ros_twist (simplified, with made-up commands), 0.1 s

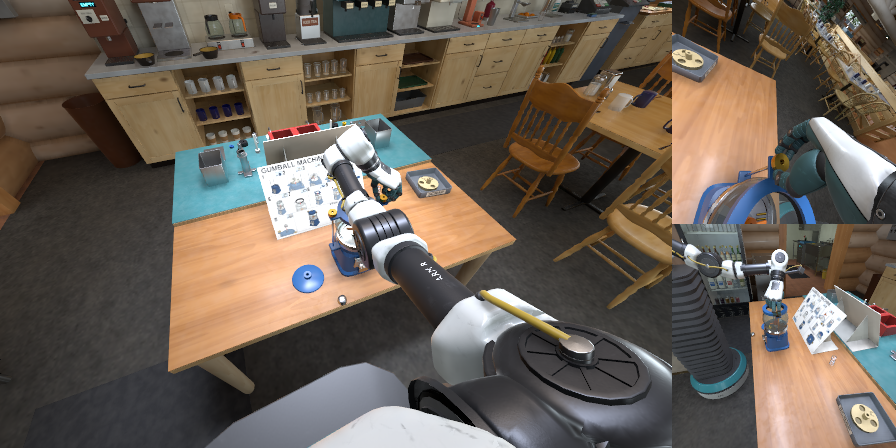R 553 -431 289, 1 0 -100, -48 -88 -1, 17, tips 13 30 124, 24 63 125, 5 62 124, -10 42 56, -22 42 51. Base. Head -25 48. Camera 63 -36 840, 61 -28 -74, -42 -91 0

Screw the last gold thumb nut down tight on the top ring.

twist: {linear: {x: -0.004, y: -0.002, z: 0.000}, angular: {x: 0.00, y: 0.03, z: -0.42}}
gripper: {position: 0.002}
thumb: {thumb_x: 0.000, thumb_y: 0.000, thumb_z: 0.000}
index: {index_x: 0.000, index_y: 0.000, index_z: 0.000}
middle: {middle_x: 0.000, middle_y: 0.000, middle_z: 0.000}
ring: {ring_x: 0.000, ring_y: 0.000, ring_z: 0.000}
little: {little_x: 0.000, little_y: 0.000, little_z: 0.000}
cmd_vel: {linear: {x: 0.000, y: 0.000}, angular: {z: 0.00}}
head: {pan: 0.00, tilt: 0.00}
